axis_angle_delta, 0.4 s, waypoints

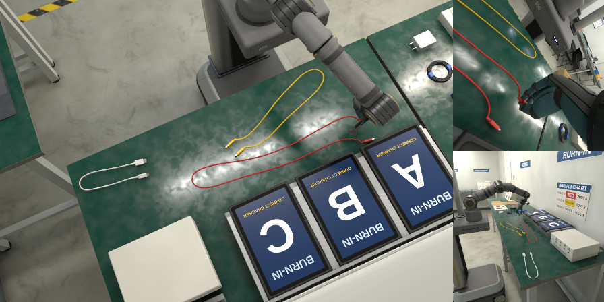R 517 111 851, 23 17 -96, -97 13 -21, 3, tips 13 32 103, 19 48 105, 5 47 104. Base. Camera 873 -383 2081, -33 8 -94, 41 91 -7

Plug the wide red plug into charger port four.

position: -0.1 0.0 0.2; rotation: -0.53 0.80 -0.29 0.2; gripper: 0.0; thumb: 0.3 2.1 -1.0; index: -0.2 -1.2 -0.5; middle: 0.0 -1.0 -0.5
